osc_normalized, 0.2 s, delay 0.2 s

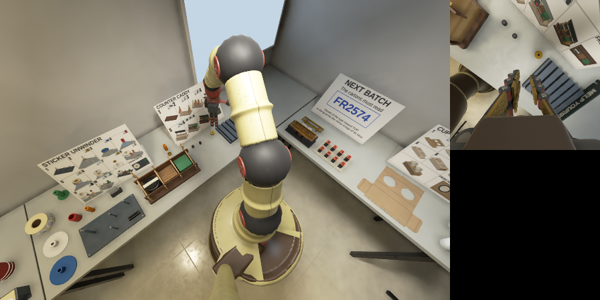R 578 -224 201, 0 1 -100, 71 -70 -1, 22. Camera 30 146 977, 39 -33 -86, -63 -77 0

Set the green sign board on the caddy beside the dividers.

[0.006, -0.303, -0.014, 0.000, 0.002, -0.194, 0.67]
